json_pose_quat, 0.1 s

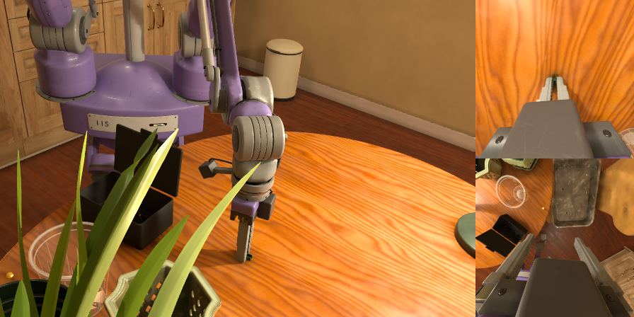R 529 -236 360, 0 0 -100, 0 -100 0, 80. L 523 225 13, 0 0 -100, 89 -46 0, 8. Camera 1129 85 600, -83 15 -53, 13 99 9
{"right": {"position": [0.529, -0.236, 0.360], "rotation": [0.000, -1.000, 0.000, 0.000], "gripper": 0.080}, "left": {"position": [0.523, 0.225, 0.013], "rotation": [0.000, -0.854, -0.520, 0.002], "gripper": 0.008}}

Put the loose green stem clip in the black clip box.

{"left": {"position": [0.523, 0.225, 0.014]}}
